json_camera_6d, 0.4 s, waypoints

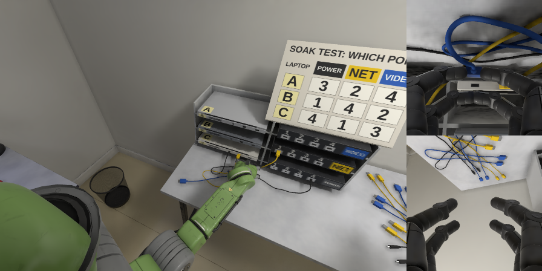R 666 214 351, 53 15 84, -71 -46 53, 45, tips 18 -30 146, 18 31 146, -18 31 146, -18 -31 147. L 209 146 833, 33 -1 94, -91 -28 31, 14, tips 18 14 130, 18 -16 130, -18 -5 129, -18 5 129. Base. Head 25 41. Camera 1504, 0 -75 -66
{"right": {"position": [0.666, 0.214, 0.351], "rotation": [-0.463, 0.875, 0.139, -0.711, -0.461, 0.530], "gripper": 0.045, "thumb": [0.018, -0.030, 0.146], "index": [0.018, 0.031, 0.146], "middle": [-0.018, 0.031, 0.146], "ring": [-0.018, -0.031, 0.147]}, "left": {"position": [0.209, 0.146, 0.833], "rotation": [-0.262, 0.959, 0.105, -0.908, -0.282, 0.310], "gripper": 0.014, "thumb": [0.018, 0.014, 0.130], "index": [0.018, -0.016, 0.130], "middle": [-0.018, -0.005, 0.129], "ring": [-0.018, 0.005, 0.129]}, "base": [0.000, 0.000, 0.000], "head": [0.433, 0.722]}

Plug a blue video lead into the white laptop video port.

{"right": {"position": [0.665, 0.214, 0.350], "rotation": [-0.463, 0.875, 0.140, -0.712, -0.461, 0.530], "gripper": 0.045, "thumb": [0.018, -0.030, 0.147], "index": [0.018, 0.031, 0.146], "middle": [-0.018, 0.031, 0.146], "ring": [-0.018, -0.030, 0.147]}, "left": {"position": [0.211, 0.147, 0.841], "rotation": [-0.257, 0.961, 0.101, -0.910, -0.275, 0.311], "gripper": 0.000, "thumb": [0.019, 0.005, 0.126], "index": [0.018, -0.003, 0.124], "middle": [-0.018, 0.006, 0.124], "ring": [-0.018, -0.006, 0.124]}, "base": [0.000, 0.000, 0.000], "head": [0.433, 0.722]}
